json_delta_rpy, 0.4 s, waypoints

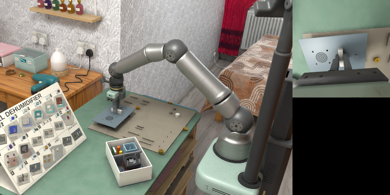R 655 -34 66, 0 0 -100, 3 -100 0, 14. Base. Camera -121 1188 921, 39 -79 -47, -88 -47 5

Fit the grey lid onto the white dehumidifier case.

{"arm": {"position": {"x": -21.2, "y": 28.0, "z": 43.3}, "rotation": {"roll": 0.0, "pitch": -0.2, "yaw": 7.9}, "grip": 0.06}}
